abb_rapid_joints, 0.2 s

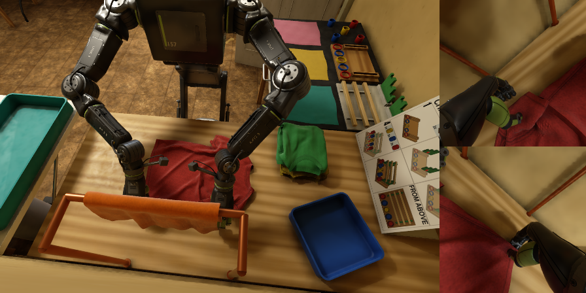R joints 64 24 -83 75 36 -57 60, 607 -90 15, 1 1 -100, 100 7 1, 0, tips 15 43 123, 19 58 126, 3 56 125, -12 51 122, -28 53 110. L joints 89 28 -123 75 57 -36 70, 624 167 34, 0 0 -100, -100 7 0, 40, tips 15 -19 124, 21 -74 125, 4 -75 125, -13 -75 121, -27 -77 110. Torso joints 438. Base. Camera 820 196 812, -51 -5 -86, -9 100 0
T_ROB_R: MoveAbsJ [64.1,23.9,-83.4,75.3,35.8,-57.0,60.5], vmax, fine, tool0;
T_ROB_R: g_MoveTo 0.0;
T_ROB_R: Set_thumb [15.2,43.0,122.6];
T_ROB_R: Set_index [18.9,58.2,125.7];
T_ROB_R: Set_middle [3.3,56.4,125.0];
T_ROB_R: Set_ring [-12.5,51.1,121.6];
T_ROB_R: Set_little [-27.9,52.8,109.6];
T_ROB_L: MoveAbsJ [89.5,27.8,-122.7,75.1,57.1,-36.0,70.4], vmax, fine, tool0;
T_ROB_L: g_MoveTo 40.3;
T_ROB_L: Set_thumb [14.9,-19.2,124.2];
T_ROB_L: Set_index [21.0,-74.2,125.3];
T_ROB_L: Set_middle [4.1,-74.8,125.2];
T_ROB_L: Set_ring [-12.9,-75.2,121.1];
T_ROB_L: Set_little [-27.1,-76.8,109.7];
Set_torso [437.8];
Set_base [0.0,0.0,0.0];

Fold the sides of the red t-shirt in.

T_ROB_R: MoveAbsJ [63.8,23.7,-83.6,74.7,35.9,-56.9,60.3], vmax, fine, tool0;
T_ROB_R: Set_thumb [18.4,67.8,110.4];
T_ROB_R: Set_index [19.4,39.9,118.5];
T_ROB_R: Set_middle [4.0,48.7,121.5];
T_ROB_R: Set_ring [-12.5,51.0,121.6];
T_ROB_R: Set_little [-27.7,53.7,109.6];
T_ROB_L: MoveAbsJ [89.1,27.7,-122.6,74.8,56.9,-35.8,70.4], vmax, fine, tool0;
T_ROB_L: g_MoveTo 40.9;
T_ROB_L: Set_thumb [15.1,-19.1,124.2];
T_ROB_L: Set_middle [4.1,-74.7,125.2];
T_ROB_L: Set_little [-27.0,-76.7,109.7];
Set_base [-0.1,0.0,0.0];
